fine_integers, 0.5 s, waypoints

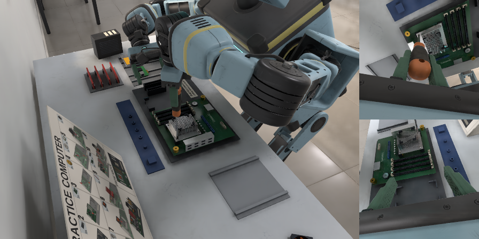R 396 -137 130, 0 82 -57, 100 1 0, 90. L 406 102 208, -1 -1 -100, -59 -81 1, 31. Base. Camera 659 735 732, -29 -69 -66, -92 40 -2
39646,-13707,13025,-16363,-16483,-8561,9006,40594,10167,20782,29775,-9778,-50,3142,0,0,0

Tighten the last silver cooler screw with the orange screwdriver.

39722,-13641,12997,-16363,-16481,-8557,9006,40589,10164,20781,29206,-11388,-44,0,-56,1,2
